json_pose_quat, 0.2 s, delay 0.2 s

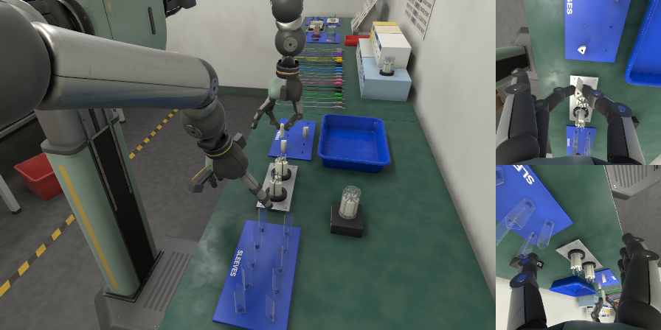R 398 -133 104, 17 33 -93, -89 46 0, 126, tips 0 -75 145, 23 74 147, 0 74 147, -23 74 147. L 450 135 132, -5 0 -100, 100 -1 -5, 7, tips 0 14 144, 23 -84 143, 0 -11 146, -23 -78 145. Base. Camera 560 -671 568, -21 79 -58, 97 24 -3
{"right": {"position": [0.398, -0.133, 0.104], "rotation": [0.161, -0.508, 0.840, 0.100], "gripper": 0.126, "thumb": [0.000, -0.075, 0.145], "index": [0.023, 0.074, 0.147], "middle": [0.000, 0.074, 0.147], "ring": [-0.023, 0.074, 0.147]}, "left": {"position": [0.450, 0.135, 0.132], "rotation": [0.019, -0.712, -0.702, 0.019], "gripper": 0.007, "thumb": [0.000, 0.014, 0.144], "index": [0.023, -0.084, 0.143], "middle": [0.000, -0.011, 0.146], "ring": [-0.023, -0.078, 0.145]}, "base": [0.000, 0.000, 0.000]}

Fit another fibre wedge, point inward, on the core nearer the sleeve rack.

{"left": {"position": [0.452, 0.043, 0.134], "rotation": [0.018, -0.785, -0.619, 0.014], "gripper": 0.000, "thumb": [0.000, 0.010, 0.143], "index": [0.023, -0.088, 0.140], "middle": [0.000, -0.003, 0.143], "ring": [-0.023, -0.077, 0.145]}}
